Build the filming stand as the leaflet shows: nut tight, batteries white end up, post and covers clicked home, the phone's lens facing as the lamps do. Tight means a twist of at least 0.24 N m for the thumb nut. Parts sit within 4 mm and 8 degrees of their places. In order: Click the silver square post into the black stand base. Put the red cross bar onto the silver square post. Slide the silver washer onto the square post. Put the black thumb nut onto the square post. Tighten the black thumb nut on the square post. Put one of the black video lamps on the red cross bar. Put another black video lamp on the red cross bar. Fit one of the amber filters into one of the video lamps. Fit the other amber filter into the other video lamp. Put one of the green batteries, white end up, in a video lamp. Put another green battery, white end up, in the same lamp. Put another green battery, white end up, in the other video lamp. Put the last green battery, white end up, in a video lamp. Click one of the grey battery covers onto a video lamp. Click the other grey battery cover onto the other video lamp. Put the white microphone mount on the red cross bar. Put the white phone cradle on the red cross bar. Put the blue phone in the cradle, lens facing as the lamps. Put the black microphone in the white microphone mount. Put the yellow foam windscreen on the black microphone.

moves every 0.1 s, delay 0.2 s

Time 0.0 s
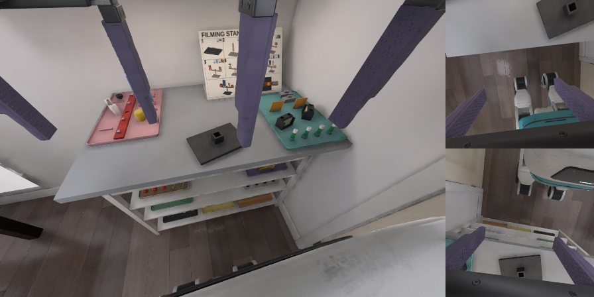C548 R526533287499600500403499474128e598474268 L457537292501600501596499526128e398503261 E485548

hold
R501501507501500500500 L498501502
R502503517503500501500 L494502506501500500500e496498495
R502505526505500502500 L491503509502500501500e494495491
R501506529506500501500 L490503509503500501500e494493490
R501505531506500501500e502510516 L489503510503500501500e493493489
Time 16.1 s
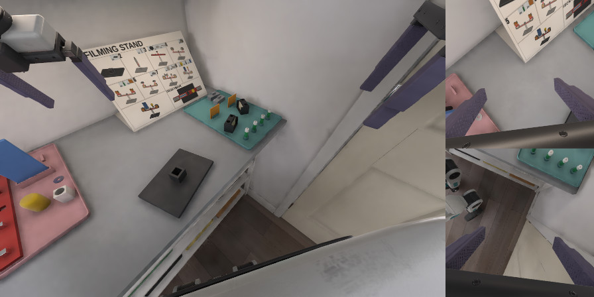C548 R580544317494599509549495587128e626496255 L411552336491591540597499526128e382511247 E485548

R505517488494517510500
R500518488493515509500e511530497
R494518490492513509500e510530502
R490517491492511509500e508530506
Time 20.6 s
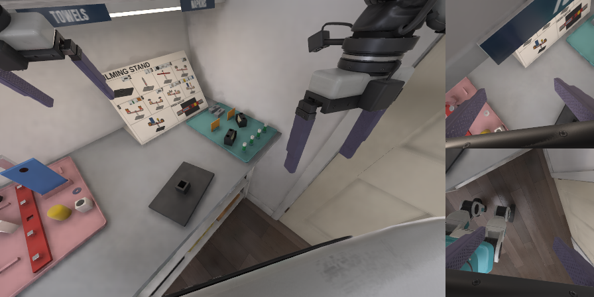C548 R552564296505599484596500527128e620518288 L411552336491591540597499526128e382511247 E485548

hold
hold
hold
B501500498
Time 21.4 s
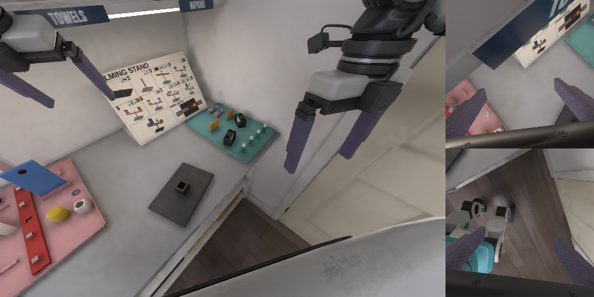C548 R552564296505599484596500527128e620518288 L411552336491591540597499526128e382511247 E485548

B505500493
B505500493
B504500493
B504500494
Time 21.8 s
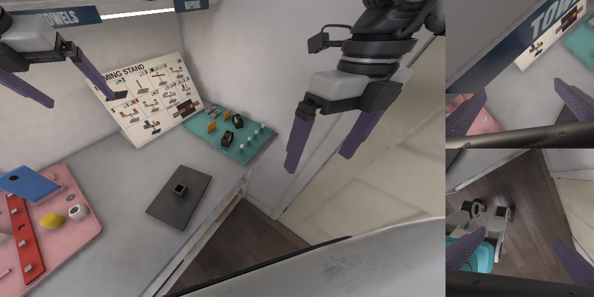C548 R552564296505599484596500527128e620518288 L411552336490591540597499526128e382511246 E485548

B503500496
B502500497
hold
hold
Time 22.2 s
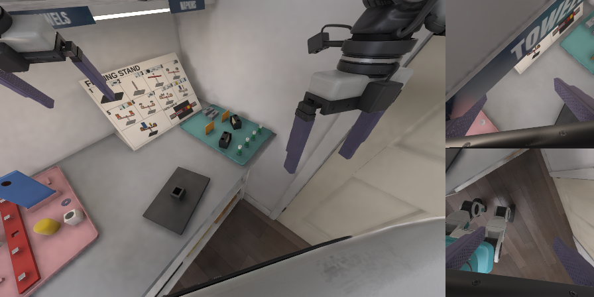C548 R552564296505599484596500527128e620518288 L411552336490591540597499526128e382511247 E485548

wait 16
E505500
E525500
E556500
E589500
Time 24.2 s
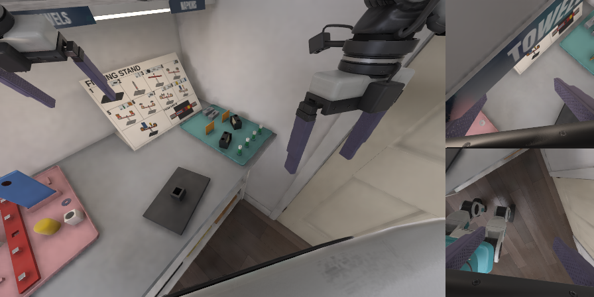C548 R553564295505599484597500526128e620518287 L413552337491591540597499525128e383511248 E486548

E615500
E627500
E624500
E605500
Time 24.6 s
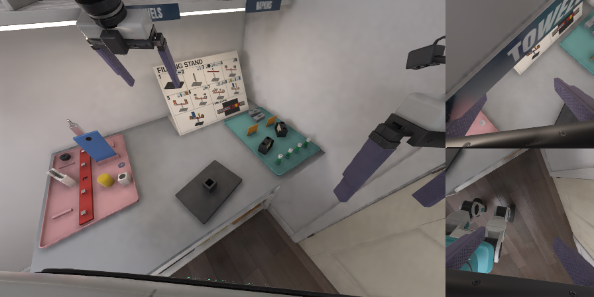C548 R574564271498599483599500488128e633518238 L460552363507591541599499486128e399511292 E508548

E572500
hold
hold
hold
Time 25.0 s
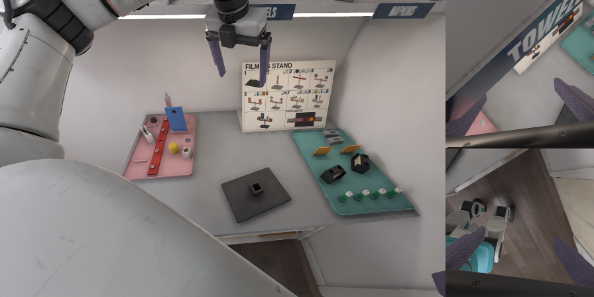C548 R585564237491599486585500447128e625518182 L520552368523591534584499446128e435511330 E533548

hold
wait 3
E499491
E497468
E492436
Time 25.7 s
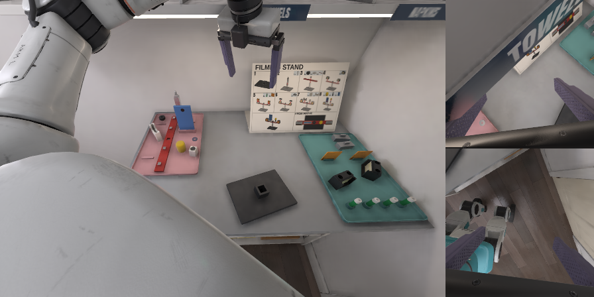C548 R585564234491599486583500444128e623518178 L524552368524591533582499443128e438511332 E535548

E488405
E486387
E486387
E488405
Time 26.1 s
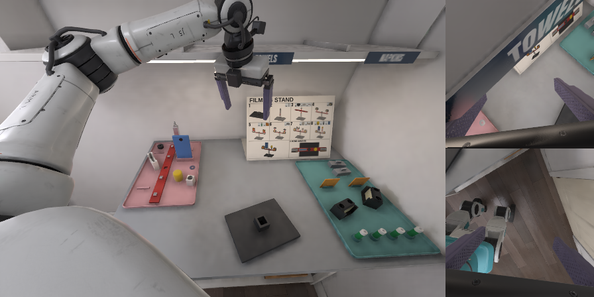C531 R585570235491599485585500448128e625525180 L519558366523591534584499446128e434517327 E533532

E492438
hold
hold
hold
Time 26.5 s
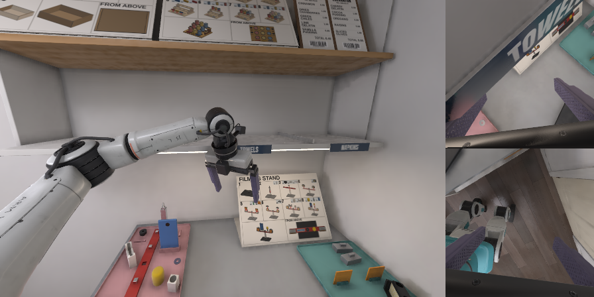C510 R585579238492599485587500452128e627534185 L513567366521591535587499450128e430526323 E530510

hold
hold
hold
L498510493501497499497
L495519486503494499493
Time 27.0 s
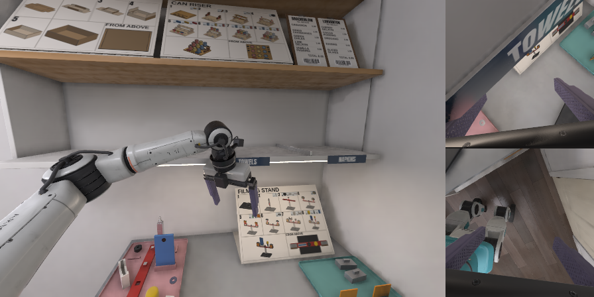C508 R585580239492599485588500452128e628535186 L512568366521591535587499451128e429527323 E530508

L492523484503493499500
L491523485503492498491
L490523491503490498500
L488522497503489499493
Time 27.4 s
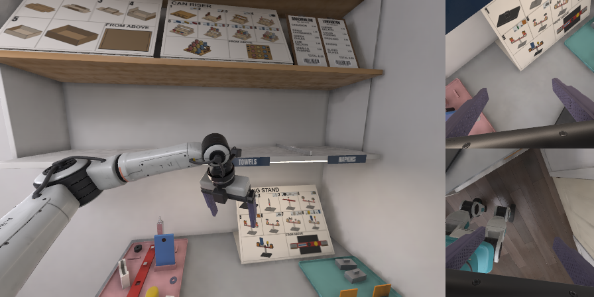C508 R585580239492599485588500452128e628535186 L510576361519589541591499459115e425530323 E530508

L485522501503488500500
L482521503504487500492
L481517505504486499500
L480516506504486499493
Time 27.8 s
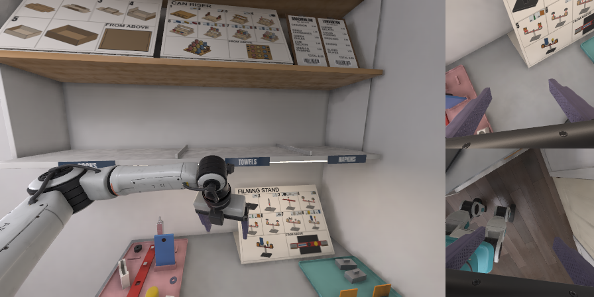C508 R585580239492599485588500452128e627535186 L504586359513586549597499476101e422533322 E530508

L479515506504485500500
L477515507503485500493
L477513508503486500500
L476511508502486500495e496502499
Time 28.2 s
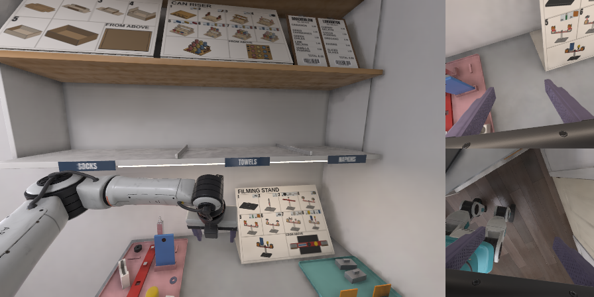C508 R585580239492599485588500452128e628535186 L495593362502583556600499498086e419536322 E530508

L475510510501485500500
L474509513500485500496
L473509514500487500500
L473507514500487500496
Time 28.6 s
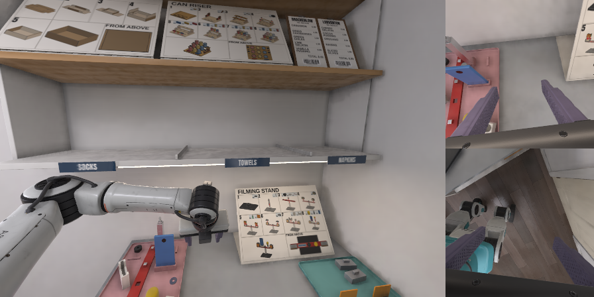C508 R585581239492599485588500452128e628535186 L483598366489581557598499520077e417539322 E530508

L475506514500488500500
L479505515500489501497
L480503514500490501500
L482502511500491500500
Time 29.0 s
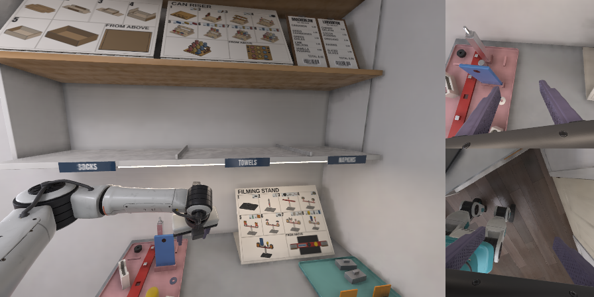C508 R585581239492599485588500452128e628535186 L472602372479582554592498539070e414541321 E530508

L489501506
L497500502
hold
L500499500
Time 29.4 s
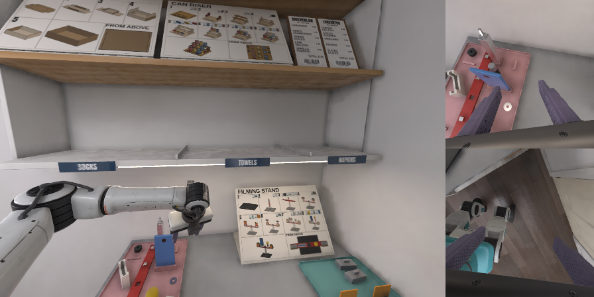C508 R585581239492599485588500452128e628535186 L466602376473582551588499548070e413542321 E530508

B501500499
L500500500 B506500491
B513500479
L502501501 B516500473
B512500481
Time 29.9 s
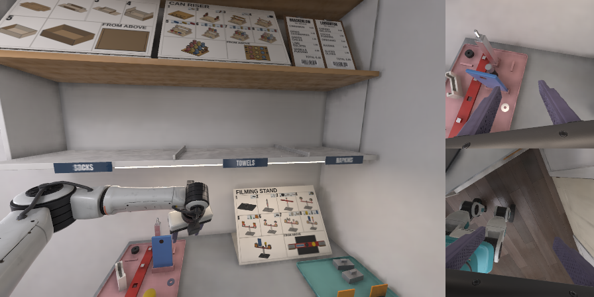C508 R585581239492599485588500452128e628535187 L466602376474582551588498548070e412542320 E530508

L499500499500499500500
hold
hold
hold
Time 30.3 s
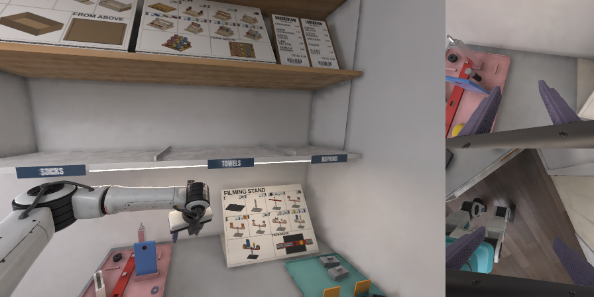C508 R585581239492599485588500452128e627535186 L466602376473582551588499548070e414542321 E530508

L501500501
hold
hold
hold
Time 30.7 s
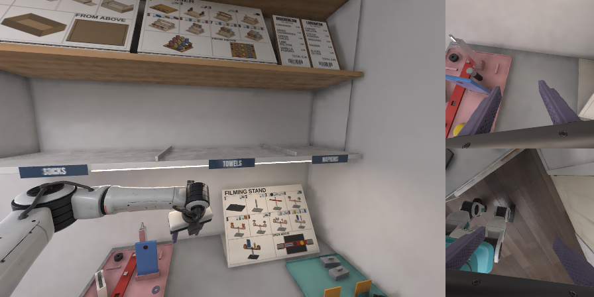C508 R585581239492599485588500452128e628535186 L466602376473582551588499548070e413542321 E530508

E501503
E505521
E511552
E518584
E523606
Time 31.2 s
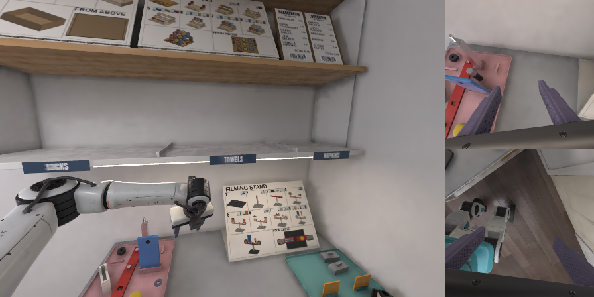C510 R585580237492599485587500451128e627534184 L468601376474582551588499547070e415541322 E531511

E524610
E521595
E514563
hold
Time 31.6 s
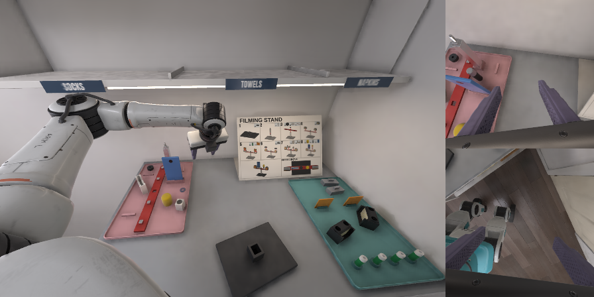C536 R586569231490599486582500443128e623523174 L482591380479582554592499539070e424530330 E536536

hold
hold
hold
hold
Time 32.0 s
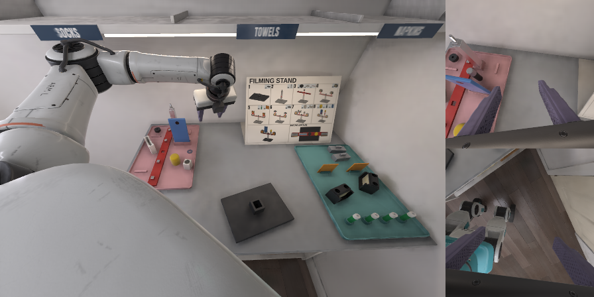C545 R586565229490599486580500440128e621520171 L488587382481582554594499535070e428527335 E538545

hold
L492499502500502500503
L484497504500504500497
L479496506500505500500
L477496507500505500496
L475497507500506500500
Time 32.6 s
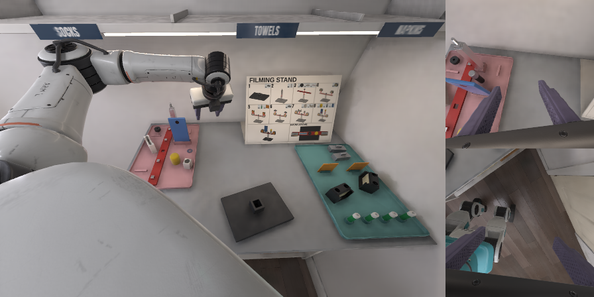C545 R586565229490599486580500440128e620520171 L484586383482582555595499533070e423527333 E538545

L472497506500506500500
L471498506500506500500
L471499508500506500497
L471500509500506500507
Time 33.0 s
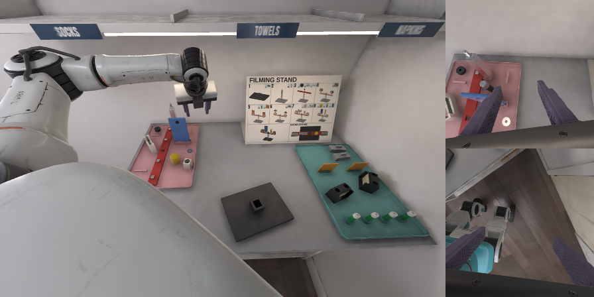C545 R586565229490599486580500440128e620520171 L473585386487582556597499524066e411530327 E538545

L470500509500506500500
L470500508500505500500
L471501508500505500497
L473502508500505501500
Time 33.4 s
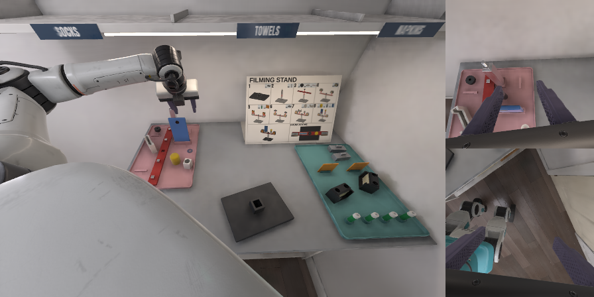C545 R586565229490599486580500440128e620520171 L460585390493582557599498514063e399534318 E538545

L475503507500504501507
L478504506500503500500
L481503505501503500500
L489502502501502500500
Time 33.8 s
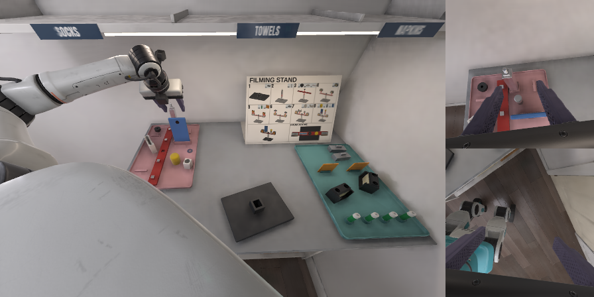C545 R586565229490599486580500440128e620520171 L447586393497582557600499507061e390539309 E538545

hold
hold
hold
hold
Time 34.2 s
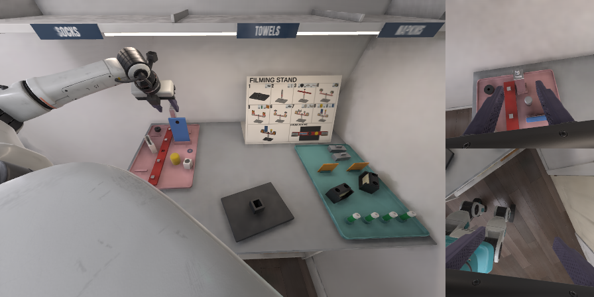C545 R586565229490599486580500440128e621520171 L443586394499581558600499504060e388540306 E538545

hold
L500505505499500500497
L499511509499500500493
L498516512
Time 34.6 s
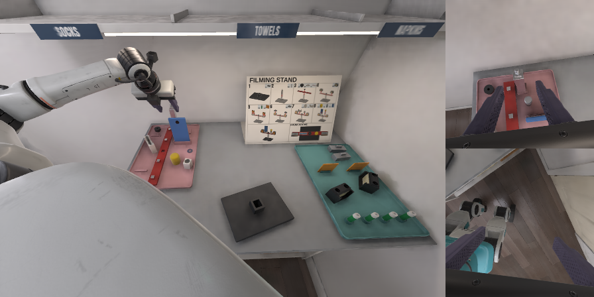C545 R586565229490599486580500440128e621520171 L443587395499582558600499504060e388540307 E538545

L498517514501501500489
L498518514
L498518514500500500495
L499517514
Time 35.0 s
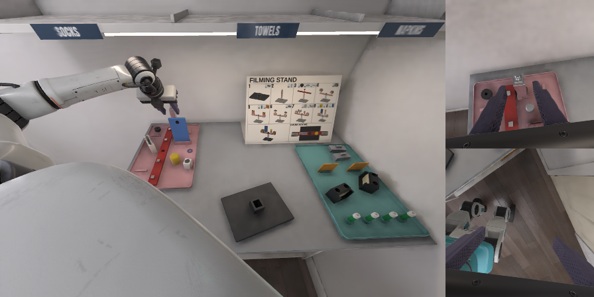C545 R586565229490599486580500440128e620520171 L442594400499582558600499503049e390539309 E538545

L500517513500500500496
L500515512
L499512510
L499506506
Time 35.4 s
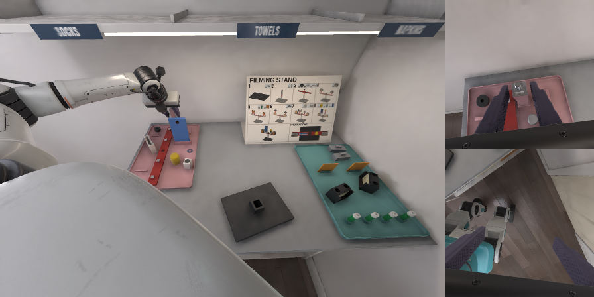C545 R586565229490599486580500440128e620520171 L442601406499582557600499504040e393538312 E538545

hold
L500500500
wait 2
L500500500500500500460
hold
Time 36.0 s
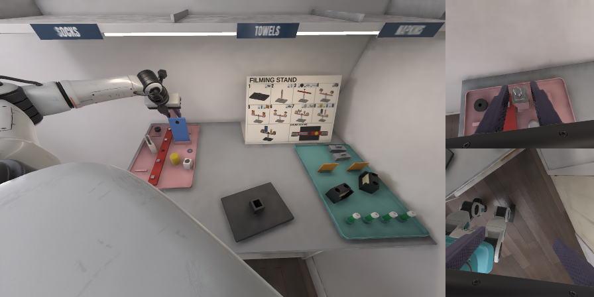C545 R586565229490599486580500440128e620520171 L442604408499582557600499504040e394538314 E538545

hold
hold
hold
hold
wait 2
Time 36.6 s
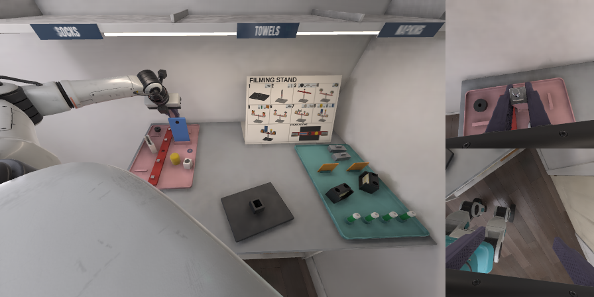C545 R586565229490599486580500440128e620520171 L442604408499582557600499503021e394538314 E538545

L499495499
L498489499
L498485499
L499485499
L501485499
L502487499
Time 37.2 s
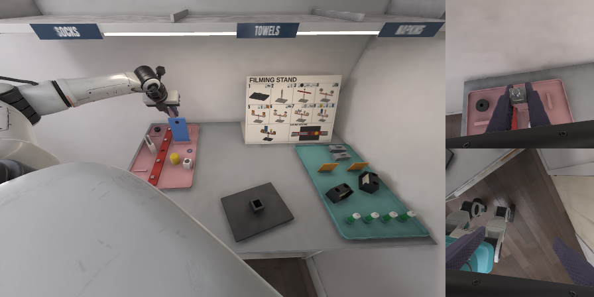C545 R586565229490599486580500440128e620520171 L441600408500582557600498503021e393538313 E538545

L501492499
hold
hold
hold
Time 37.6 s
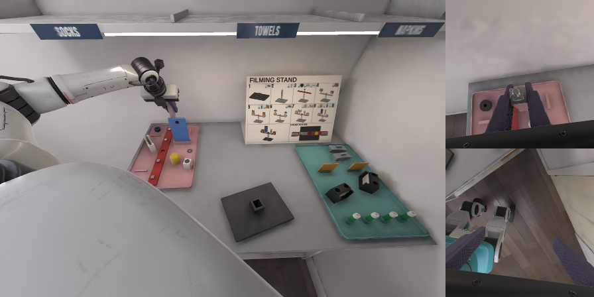C545 R586565229490599486580500440128e620520171 L442595408499582557600499503021e393538313 E538545

L510500501
L520500502
L525499503
L526499503
Re500500499 L528498501e515492514
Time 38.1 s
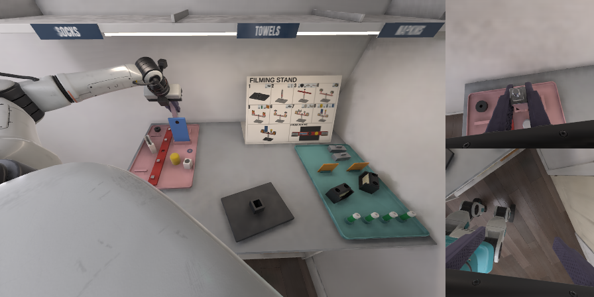C545 R586565229490599486580500440128e621520171 L446595408499582557600499504021e396537315 E538545

L529498499
L531497499
L532499498
L533497496
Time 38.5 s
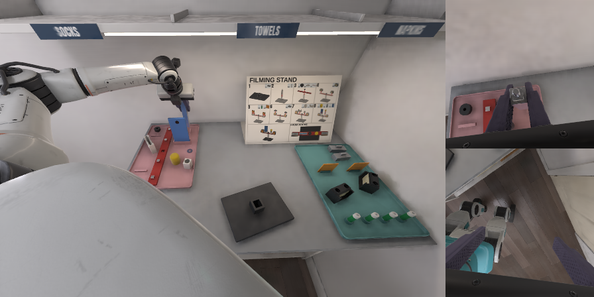C545 R586565229490599486580500440128e620520171 L460594409499582557600499504021e405534323 E538545

L534497493
L534498488
L533499484
L529498481e516493508
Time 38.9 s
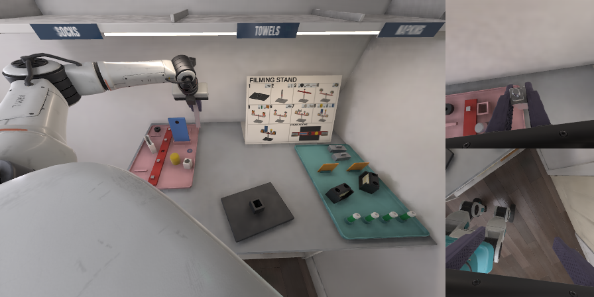C545 R586565229490599486580500440128e620520171 L473594407499582557600499504021e411532328 E538545

L525498480500499500500
L523497477500498499500
L521498473500498500500
L520497470500497500500
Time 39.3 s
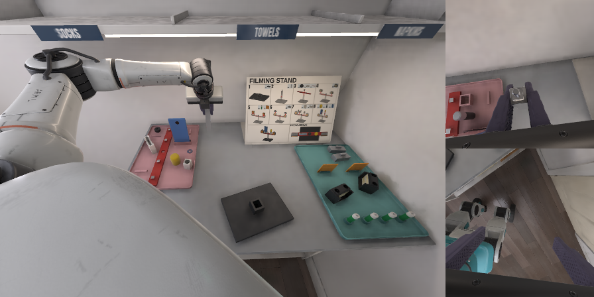C545 R586566229490599486580500440128e621520171 L486594399498582558600499504021e419530332 E538545

L519496467499497500500
L519496464499497500500e517492505
L518497461500497500500
L517496459500497500500
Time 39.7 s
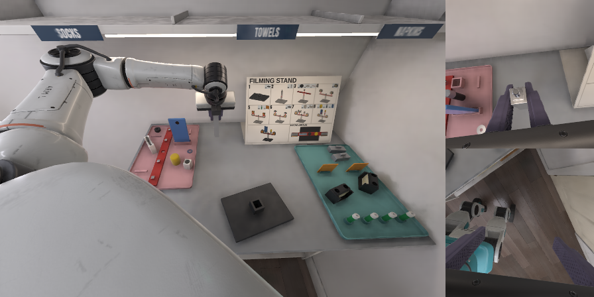C545 R586566229490599486580500440128e621520171 L495593386496582558600499508021e425529334 E538545

L516495459499497500500
L516496461499497500500
L516499463500497500500
L515500464500496500500
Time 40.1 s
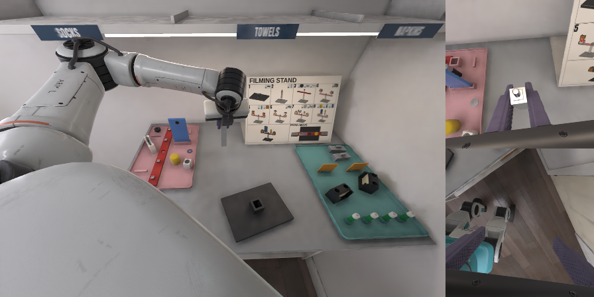C545 R586566229490599486580500440128e621520171 L502590368494582557599498513021e433526336 E538545

L515500464499496500500e532493502
L514500463499496500500e534489499
L513499462500497500500e536483496
L512498463500497500500e536476492
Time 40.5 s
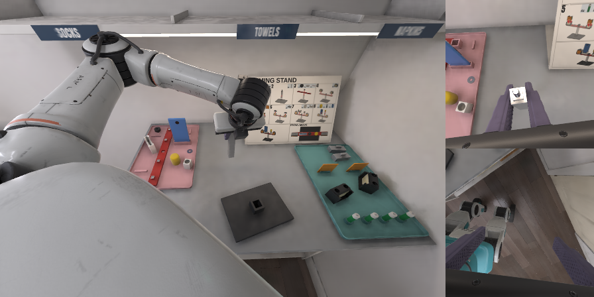C545 R586566229490599486580500440128e621520171 L509590352491582557598498519021e446523338 E538545

L511498464499496500500e536473489
L511499466499496500500e534477487
L511499467499497500500e533480485
L510499468499497500500e531482484
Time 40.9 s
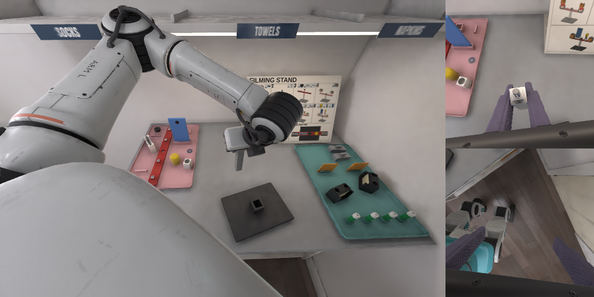C545 R586566229490599486580500440128e620520171 L515590335487582556597498524021e462514335 E538545

L509499469499497500500
L510500471500497500500
L511501474500497500500e527493484
L512501477499497500500e524487481
